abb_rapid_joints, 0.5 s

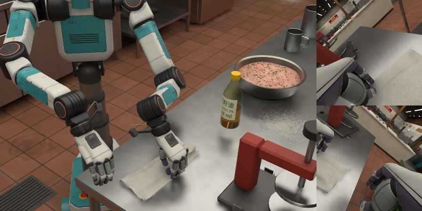R joints 82 6 -83 50 74 -51 7, 702 65 102, 0 0 -100, 80 61 0, 35, tips 15 23 122, 21 73 123, 4 73 123, -12 73 120, -28 74 108. L joints 38 23 -25 85 3 -89 56, 627 275 15, 0 0 -100, -78 -63 0, 6, tips 15 -38 122, 21 -61 122, 4 -57 123, -13 -58 120, -27 -59 108. Torso joints 425. Camera 1591 122 914, -83 10 -55, 11 99 1
T_ROB_R: MoveAbsJ [82.2,6.3,-82.5,49.6,73.7,-51.0,7.0], vmax, fine, tool0;
T_ROB_R: g_MoveTo 35.0;
T_ROB_R: Set_thumb [15.2,22.7,122.2];
T_ROB_R: Set_index [21.0,72.7,122.8];
T_ROB_R: Set_middle [4.1,72.6,123.3];
T_ROB_R: Set_ring [-12.5,73.1,119.6];
T_ROB_R: Set_little [-27.7,74.5,107.5];
T_ROB_L: MoveAbsJ [38.4,23.5,-25.2,85.3,3.1,-88.9,55.9], vmax, fine, tool0;
T_ROB_L: g_MoveTo 5.6;
T_ROB_L: Set_thumb [15.1,-38.2,121.6];
T_ROB_L: Set_index [20.8,-60.6,122.4];
T_ROB_L: Set_middle [4.3,-56.9,122.5];
T_ROB_L: Set_ring [-12.5,-57.8,119.6];
T_ROB_L: Set_little [-27.3,-59.4,107.7];
Set_torso [424.7];

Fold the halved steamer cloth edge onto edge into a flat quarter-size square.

T_ROB_R: MoveAbsJ [82.2,6.3,-82.5,49.4,73.7,-51.0,7.0], vmax, fine, tool0;
T_ROB_R: g_MoveTo 34.5;
T_ROB_R: Set_thumb [15.1,22.7,122.3];
T_ROB_R: Set_index [21.0,73.0,123.0];
T_ROB_R: Set_middle [4.7,72.6,123.0];
T_ROB_R: Set_ring [-12.5,73.2,119.8];
T_ROB_L: MoveAbsJ [38.0,23.3,-25.3,84.9,2.9,-88.3,56.1], vmax, fine, tool0;
T_ROB_L: g_MoveTo 0.0;
T_ROB_L: Set_thumb [17.3,-55.7,114.0];
T_ROB_L: Set_index [20.8,-51.5,120.1];
T_ROB_L: Set_middle [4.3,-52.8,121.1];
T_ROB_L: Set_ring [-12.6,-53.8,119.6];
T_ROB_L: Set_little [-27.5,-55.4,107.7];
